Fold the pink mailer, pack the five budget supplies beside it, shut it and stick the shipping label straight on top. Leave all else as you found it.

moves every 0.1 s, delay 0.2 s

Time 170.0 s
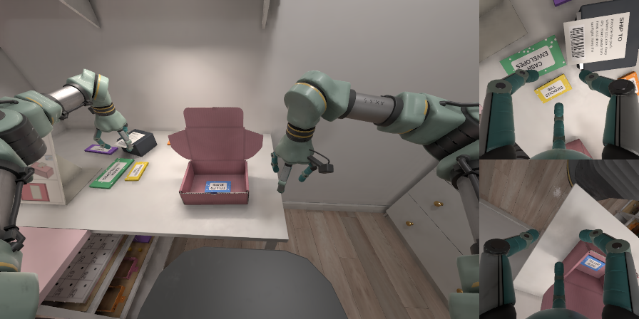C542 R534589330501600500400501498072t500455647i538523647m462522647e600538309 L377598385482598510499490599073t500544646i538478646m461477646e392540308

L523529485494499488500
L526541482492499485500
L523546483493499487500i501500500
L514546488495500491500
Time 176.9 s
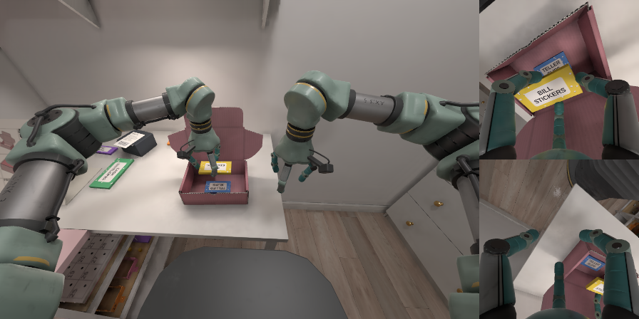C542 R533589330500600500400500498072t500455647i538523647m462522647e599538309 L472598352500600501400500498060t500537646i534481646m467481646e409546319

L499545498
L499543498
L500539498
L500530498
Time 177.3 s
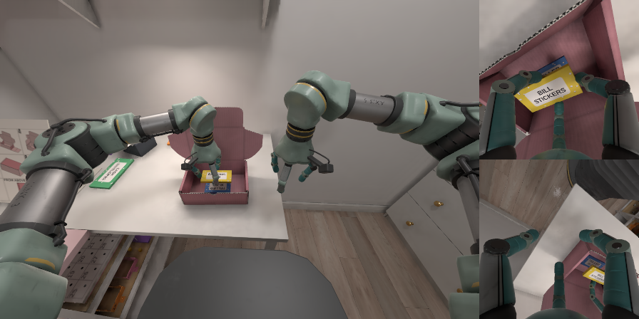C542 R533589330501600500400501498072t500455647i538523647m462522647e599538309 L472613352500600499400500498060t500537646i534481646m467481646e409556319

L500521499
L500511499t500495499i489503497m511503497
L500505499
hold
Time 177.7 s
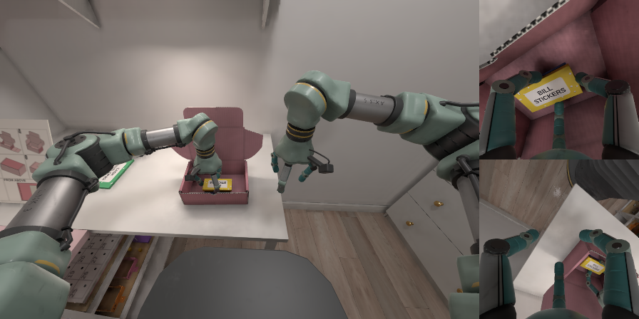C542 R533589330501600500400501498072t500455647i538523647m462522647e599538309 L472621352500600500400500498060t500537646i534481646m467481646e409561319

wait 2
L500497499t500497499i492503498m508503498
Lt500499500i497501500m503501500
L500496499t500501500i501500500m499500500
Lt500502500i502499500m498499500
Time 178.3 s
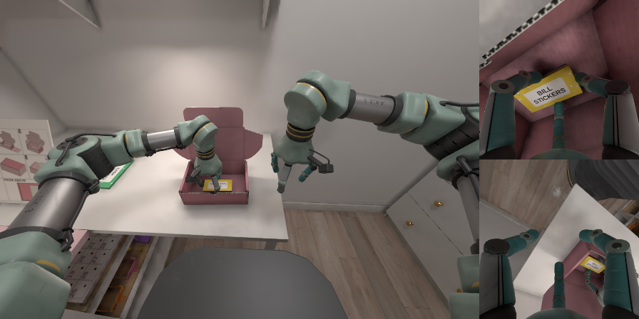C542 R533589330501600500400501498072t500455647i538523647m462522647e599538309 L472622351500600500400500498061t500537646i534480646m467480646e409562319

Lt500503500i503498500m497498500
Lt500504500i503498500m497498500
L500499499t500505500
Lm498499500
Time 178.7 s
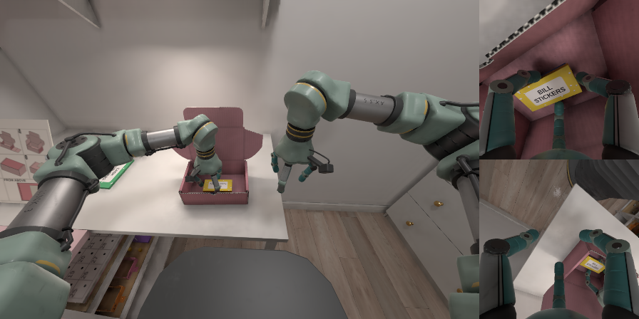C542 R533589330501600500400501498072t500455647i538523647m462522647e599538309 L472621352500600500400500498065t500539646i536479646m465479646e409561319

L500487499
L501465499
L500444498
L498432497500499500500t500501501
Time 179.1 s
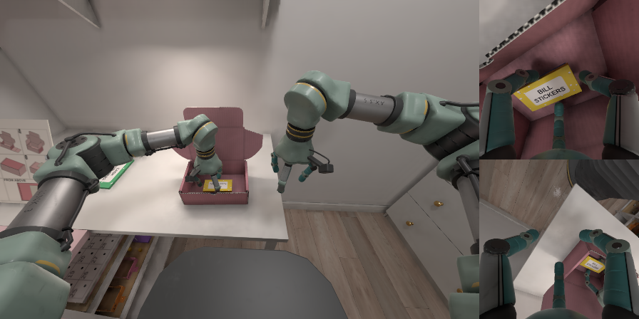C542 R533589330501600500400501498072t500455647i538523647m462522647e599538309 L472621352500600499400500498072t500544646i538478646m462478646e409561319

L483440496500493500500
L461457494500484500500m499500500
L440477492500476500500
L429490491500471500500
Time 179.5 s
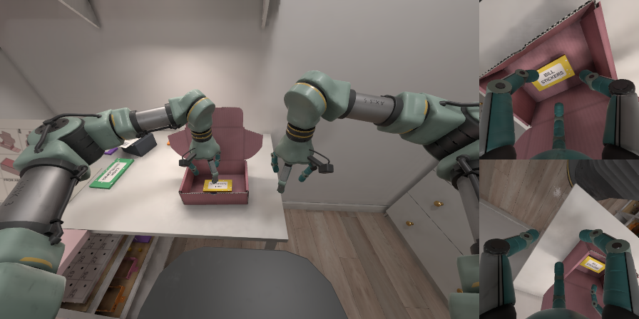C542 R533589330500600500400500498072t500455647i538523647m462522647e599538309 L469600351500600500400500494073t500545647i538478646m462478646e405547317

L425497491500469501500
L425500491500469501500
L425501492499468500500
L426500495498468500500
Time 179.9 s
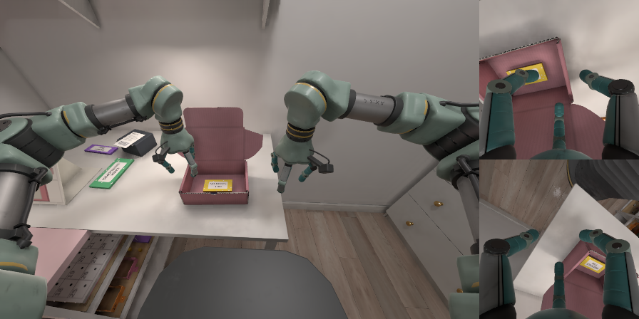C542 R534589330501600500400501498072t500455647i538523647m462522647e600538309 L446596348500600500407500462073t500545647i538478646m461478646e388547306

L425500499497468499500
L425500503496469498500
L424499506495469497500
L425498510493469496500
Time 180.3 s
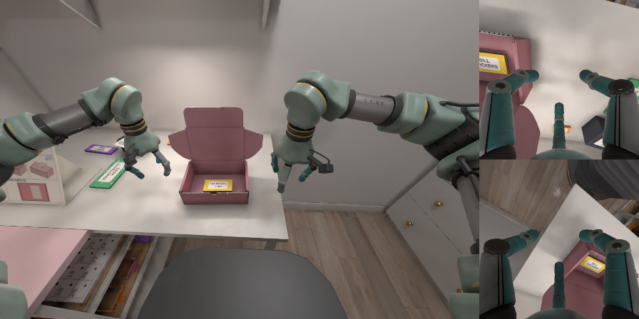C542 R534589330501600500400501498072t500455647i538523647m462522647e600538309 L424597347501600499424500435073t500545647i538478646m461478646e377549296

L425498512493468496500
L426499514493468496500
L429499513493470497500
L435499513494473497500
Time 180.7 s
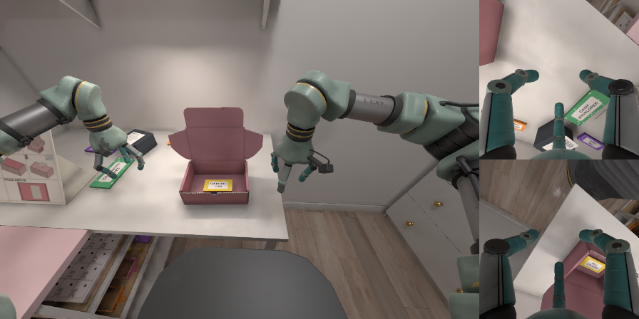C542 R534589331501600500400501498072t500455647i538523647m462522647e600538309 L396597351509599492457496410073t500545647i538478646m461478646e371549288

L447499511495478498500
L462499508497484498500
L478498505498490499500
hold
